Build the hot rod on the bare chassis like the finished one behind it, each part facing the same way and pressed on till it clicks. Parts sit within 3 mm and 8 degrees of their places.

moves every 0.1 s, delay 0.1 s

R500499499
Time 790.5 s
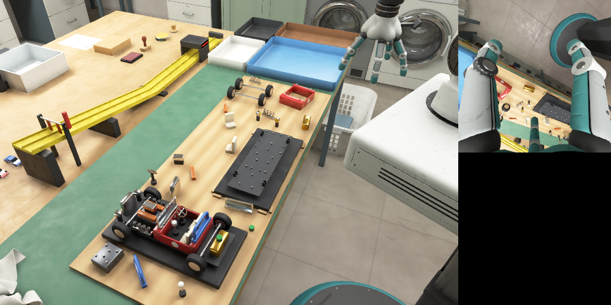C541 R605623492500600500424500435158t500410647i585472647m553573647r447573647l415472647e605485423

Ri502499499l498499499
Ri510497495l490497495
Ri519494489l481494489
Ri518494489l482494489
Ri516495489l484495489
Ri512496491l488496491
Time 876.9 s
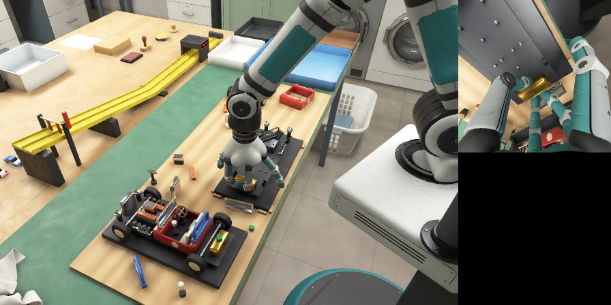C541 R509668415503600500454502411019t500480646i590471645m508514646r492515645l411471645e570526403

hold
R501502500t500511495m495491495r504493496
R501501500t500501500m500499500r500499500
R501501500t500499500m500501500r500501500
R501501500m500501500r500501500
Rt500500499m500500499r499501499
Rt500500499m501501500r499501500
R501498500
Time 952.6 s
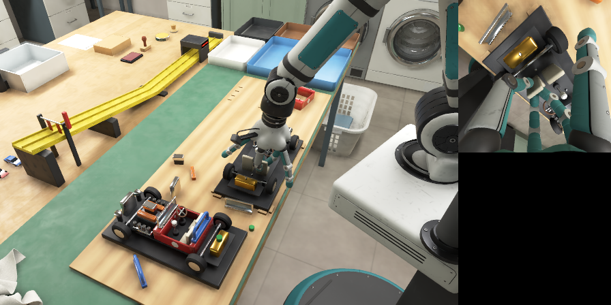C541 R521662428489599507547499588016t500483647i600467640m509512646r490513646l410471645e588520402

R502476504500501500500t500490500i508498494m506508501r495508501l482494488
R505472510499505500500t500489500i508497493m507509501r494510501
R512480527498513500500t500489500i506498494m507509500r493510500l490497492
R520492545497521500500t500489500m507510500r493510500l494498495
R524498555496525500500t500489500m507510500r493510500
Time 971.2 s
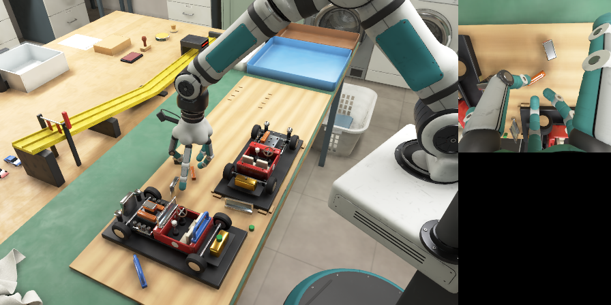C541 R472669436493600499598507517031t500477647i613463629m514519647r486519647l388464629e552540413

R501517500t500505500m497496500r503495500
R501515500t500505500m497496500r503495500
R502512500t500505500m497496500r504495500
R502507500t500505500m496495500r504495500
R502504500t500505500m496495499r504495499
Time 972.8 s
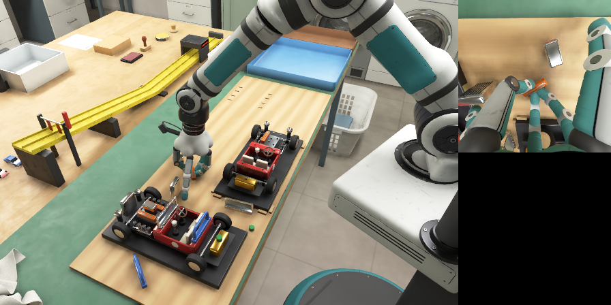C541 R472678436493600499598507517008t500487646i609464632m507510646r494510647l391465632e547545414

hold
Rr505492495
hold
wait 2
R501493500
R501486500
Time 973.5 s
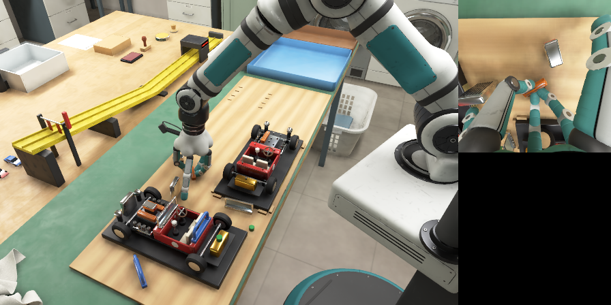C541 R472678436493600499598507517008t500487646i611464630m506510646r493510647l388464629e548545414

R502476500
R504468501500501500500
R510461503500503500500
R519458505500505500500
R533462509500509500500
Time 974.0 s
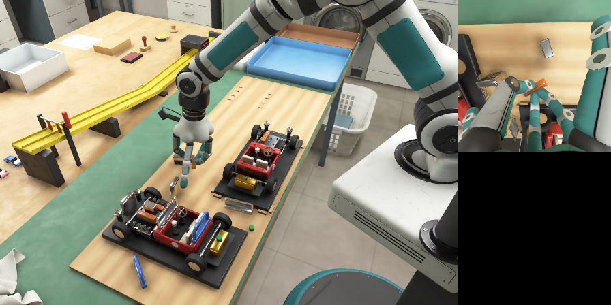C541 R475662437492600499599508514009t500488646i611464630m506510646r493510647l388464629e558535412

R546470513500513499500
R554482516500516499500
R558492517500517499500
R559498517500518499500
R558500518500518499500
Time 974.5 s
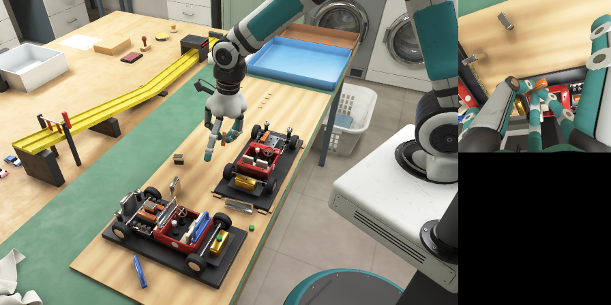C541 R498651444493600501599507491008t500488646i611464630m506510646r493510647l388464629e575525410

R558500518500517499500
R556500517500516500500
R549503515500514500500
R539508512500511499500
R523515507500507499500
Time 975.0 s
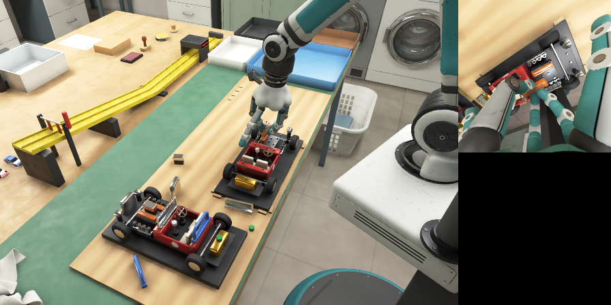C541 R528652454493600502592508461008t500488646i611464630m506510646r493510647l388464629e591520408

R509519503
R503516501
R501509500
R501503499
hold
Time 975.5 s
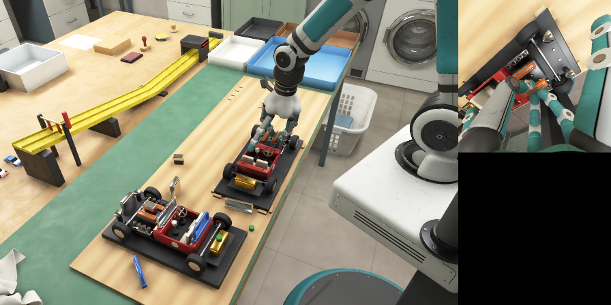C541 R533660455494600503589507456008t500488646i611464630m506510646r493510647l388464629e589521411

hold
hold
hold
R501501501500499500500
R501503501499498500500
R501504500
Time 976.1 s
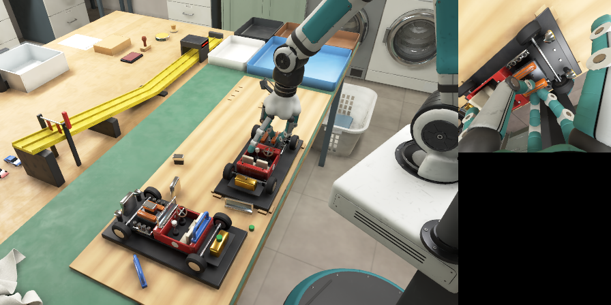C541 R533661455494600502590506457008t500488646i611464630m506510646r493510647l388464629e588521412

R502505500
R502506500
R502506500
R501503500
R501503500
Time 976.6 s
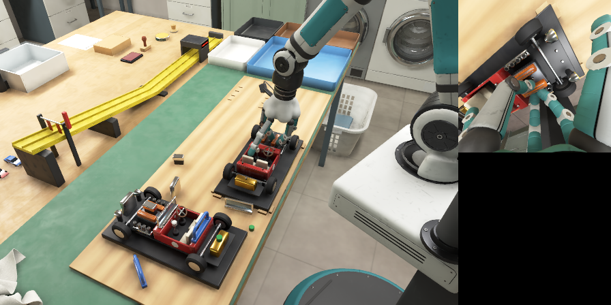C541 R533663455494600502590506457008t500488646i611464630m506511646r493510647l388464629e586522413

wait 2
R502501500t500511493m495491494r504494496
R502500500t500504498m498497498r501498499
R502500500t500499500m500501500r500501500
hold
Rm501501500r500501500
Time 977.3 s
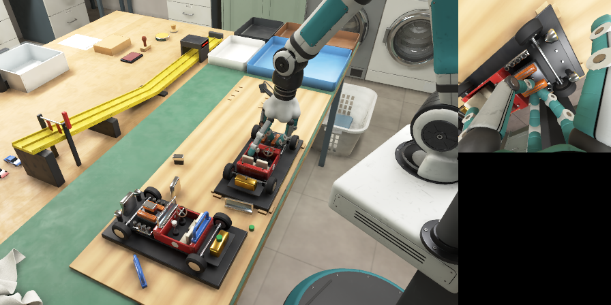C541 R533663455494600502590506457012t500486646i611464630m506512646r492511647l388464629e586522413

Rt500500499r500501500
Rr499501500
Rt500499500
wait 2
R501492500
R501487500
R501489500m500501500
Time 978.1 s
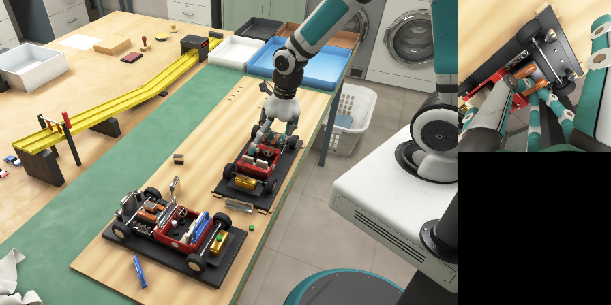C541 R533661455494600502590506457014t500484646i611464630m507512646r491513647l388464629e587522413

Rt500501500i501500500m501501500r499501500
Rt500500501m502501500r499501499
Ri501500500m502500500l500500501
R501498500t500498500m502501500l499500500
R501492500t500495500m504504500r497504500
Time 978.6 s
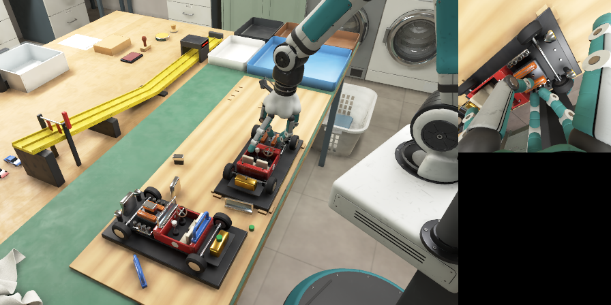C541 R533660455494600502590506457016t500484647i613463629m509513646r491513646l387463629e589521411

R499486500500498500500t500491500m505507501r495506501
R489485499500490500500t500489500m507509500r493509500
R477488497501480499500t500490500m506509500r494509500
R463493496501470498500
R453498496501463499500
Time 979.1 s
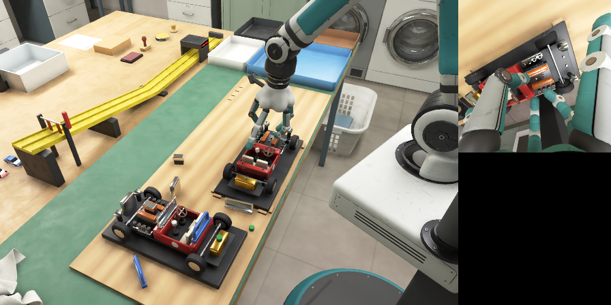C541 R526654454495600502597505477040t500472647i613463629m516523646r484523646l387464629e589520410

R449500496501460499500
R449499495501459499500r499500500
R450499496501459499500
R450500496501460500500
R450500496501460500500
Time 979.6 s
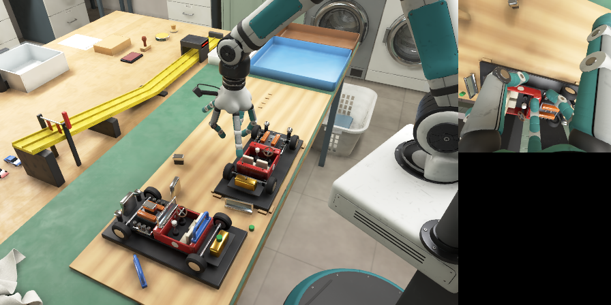C541 R495654452498600501582502557045t500470647i613463629m517525646r482524646l387464629e569529415

R450499496500459499500
R450499495500459499500
R450500495500460500500
R454503496500463500500
R461508497500468500500
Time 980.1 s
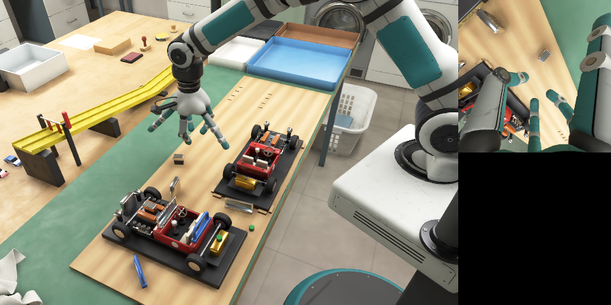C541 R470654449500600500528500596045t500470647i613463629m517525646r482524646l387464629e554539416

R476515498500479500500
R489520499500490501500
R498515500
R501508500
hold
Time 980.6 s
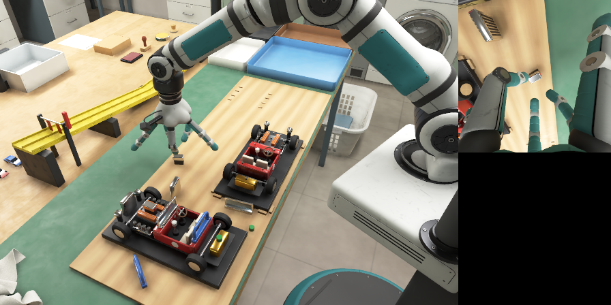C541 R460663448500600500501500600045t500470647i613463629m517525646r482524646l387464629e544550418

hold
hold
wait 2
R501505501500503500500t500504500m499497500r502498500
R501512502500505500500t500505500m498496500r503496500
R501517501500505500500t500505500
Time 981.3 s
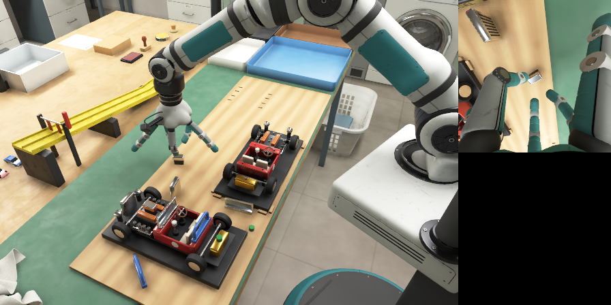C541 R460664448500600500503500600044t500471647i613463629m517525646r482524646l387464629e544550418

R502517500500503500500t500505500m497496500r503496500
R502515500t500505500m497496500r503496500
R501512500t500505500r503496500
R501508500t500505500m497496500r503496500
R501504500t500505500m497496500r503496500
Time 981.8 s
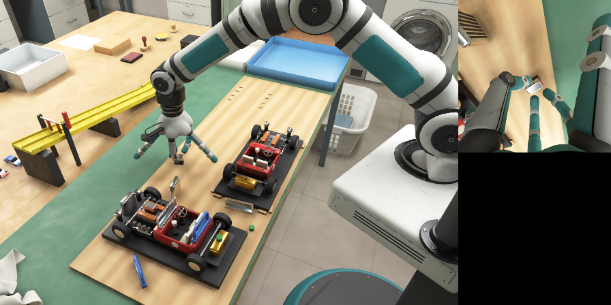C541 R460673449500600500508500600027t500480647i613463629m513518646r487518647l387464629e541555419

Rt500505500m497496500r503496500
Rt500505500m497496500r503496500
Rt500500499m497496500r501499500
Rt500505497m498497498r503496498l501500501
Rt500513493i497501503m494492494r506491494l505501504
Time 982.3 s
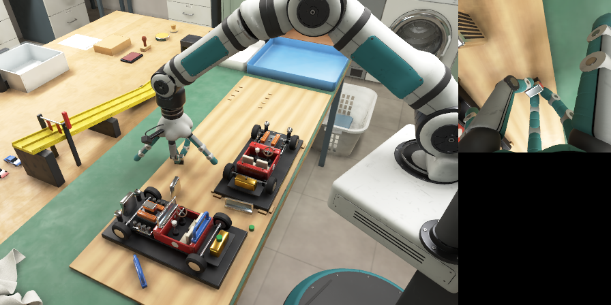C541 R460674449500600500508500600019t500483647i613463629m510514648r489515647l387464629e540555420

Rt500520488i494502505m491488490r510486490l506502505
R501498500t500519488i493502506m491487491l506502505
R501492500t500519488i494502505m492486491r509486490l506502505
R502485500t500518489i494502505l506502505
R503475500500501500500i494502505m493486492r508485491l506502504
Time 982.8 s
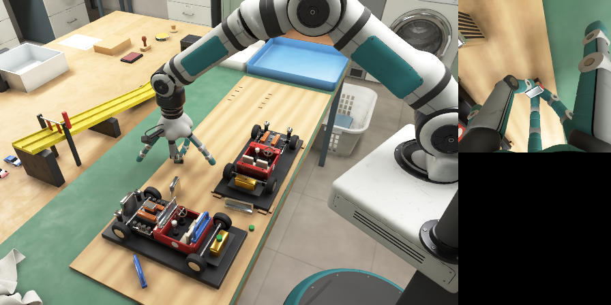C541 R460672449500600500508500600015t500486646i606466636m509514646r491514646l395466636e541554419

R505467500500503500500i494502504l506502504
R511460501500508500500i497501502r507485491l506502504
R520457502500515500500l507502504
R532462503500525500500i497501502l507502504
R544471505500535500500l507502504
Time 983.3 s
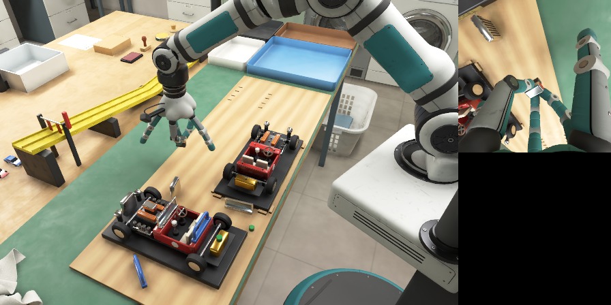C541 R466653450500600500525500597015t500485646i600468640m509514646r491514646l404469642e553541417

R551484506499540500500
R554493505499542500500
R555498506500543499500
R555499506500543499500m494486492l501501500
R555499506500543500500
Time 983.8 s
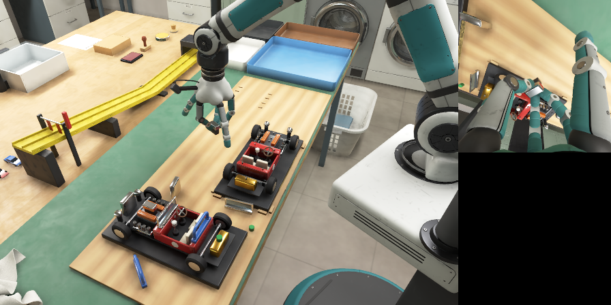C541 R494648453499600500585501552015t500485646i597469642m509514646r491514646l410471645e572527414

R555499506500543500500
R554499506500543499500r506484491
R552499506500541499500
R545502505500536499500
R536507504500529499500m495485492
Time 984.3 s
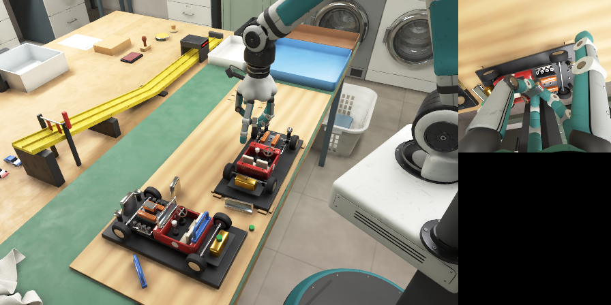C541 R522648457499600500597501476015t500485646i597469642m509514646r491513646l411471645e588521410

R521514502500517499500
R508519501500506500500
R503516500
R502509500
R501503500
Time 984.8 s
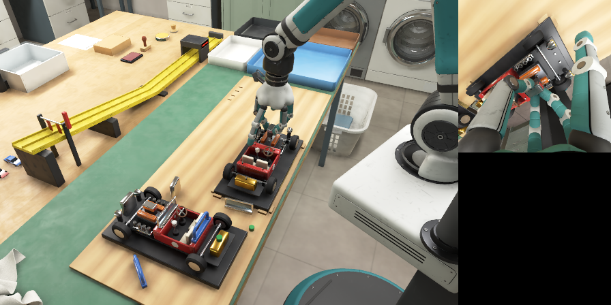C541 R530655457499600500590501456015t500485646i597469642m509513646r491513646l411471645e587521412

hold
Rr505484491
hold
hold
R501501500500499500500m496485492
R501503499501498499500
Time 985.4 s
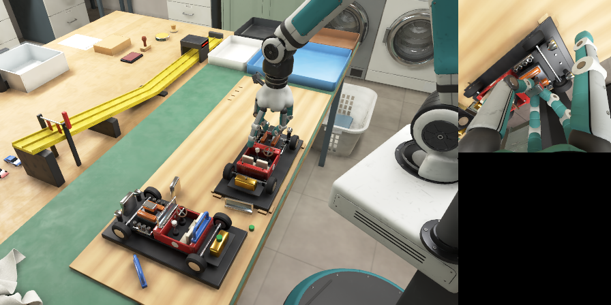C541 R529656457499600500590501457015t500485646i597469642m509513646r491513646l411471645e586522413

R501505499
R501506500
R502506500
R502504500
R502503500r504483491
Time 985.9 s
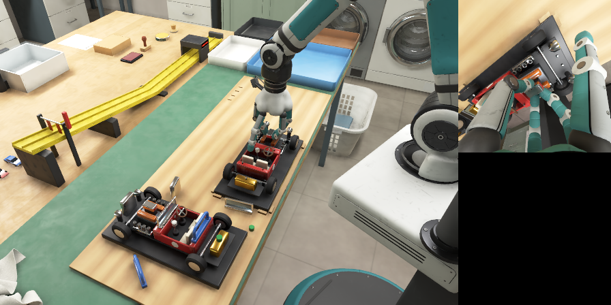C541 R529659457500600501591500458015t500485646i597469642m509513646r491513646l411471645e584523414

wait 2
Rt500515492m496489494r505488494
R501500500t500505497m499496498r501496498
Rt500499500m501500500r499500500
Rr499500500
Rt500499500m501500500r499500500
Rm501501500r499500500
R501499500t500497500m502502500r498502500
R501493500t500497499m503503499r497503499
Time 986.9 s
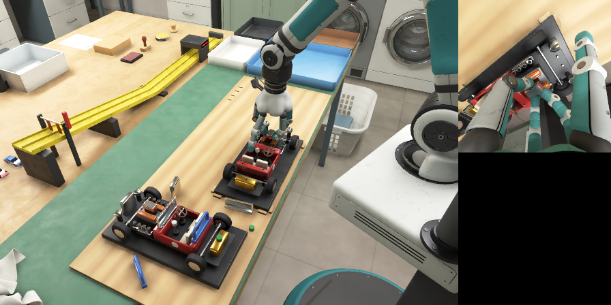C541 R529660457500600501591500458020t500482647i597469642m510516646r490515646l411471645e584523414

R501488500
R501490500t500499500i501500499m501501500r499501500l498499499
Rt500499501i508497494m500500501l489496494
Ri510497493r500500501l484495491
R502499500t500499500i511496492l485495490
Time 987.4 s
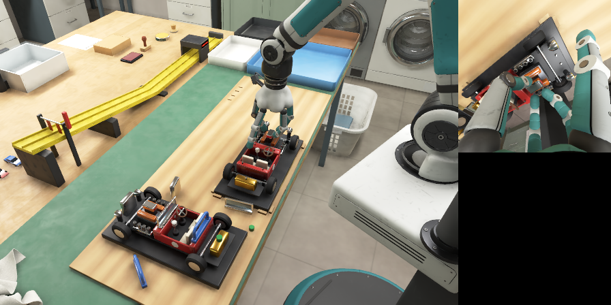C541 R529656457500600501591500458026t500479647i602467638m512517646r488517646l401468640e586522413

R502498500t500498499i509497492m501501500r499501500l488496491
R502492499t500497500i507498494m502502500r498502500l491497493
R500485498500498500500
R496484489500490500500l497499497
R492488478501480500500
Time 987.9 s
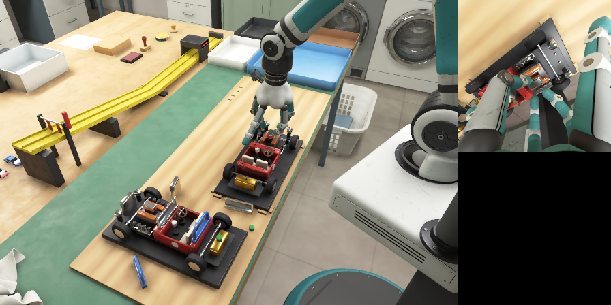C541 R529652455500600501593500463031t500476647i612464630m514519646r486519646l389464631e588521410

R486493465502470499500l498499498
R482498456502463498500l496499496
R480499452501460498500l497499497
R479499453501459498500
R479499454501459497500l498499498
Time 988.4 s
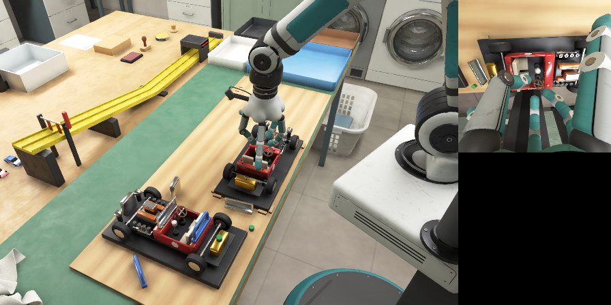C541 R518650433502600506595497530032t500476647i612464630m514519646r486519646l389464631e588520402

R479499454501459496500
R479499453501459496500l498499498
R480501454500461496500
R482506458500464496500
R485512465500470497500
